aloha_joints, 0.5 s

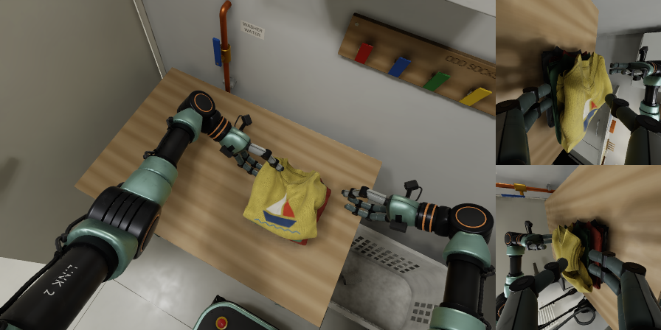R joints 35 -1 47 58 -86 84, 590 -33 918, 0 85 -53, 0 -53 -85, 30, tips 0 -24 146, 12 23 146, -12 23 147. L joints 36 14 40 68 -92 72, 574 186 897, 0 -84 -54, -1 -54 84, 80, tips 0 49 145, 12 -48 147, -12 -48 147. Torso joints 811. Base. Camera 275 97 1608, 36 18 -91, 48 -88 2
[0.626, 0.251, 0.693, 1.183, -1.602, 1.255, 0.63, 0.000, 0.049, 0.145, 0.012, -0.048, 0.147, -0.012, -0.048, 0.147, 0.615, -0.009, 0.823, 1.010, -1.498, 1.457, 0.24, 0.000, -0.024, 0.146, 0.012, 0.023, 0.146, -0.012, 0.023, 0.147, 0.811, 0.000, 0.000, 0.000]

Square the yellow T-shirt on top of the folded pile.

[0.610, 0.237, 0.728, 1.178, -1.597, 1.277, 0.64, 0.000, 0.050, 0.145, 0.012, -0.047, 0.147, -0.012, -0.048, 0.146, 0.615, -0.009, 0.824, 1.010, -1.498, 1.457, 0.24, 0.000, -0.024, 0.146, 0.012, 0.023, 0.146, -0.012, 0.023, 0.147, 0.811, 0.000, 0.000, 0.000]
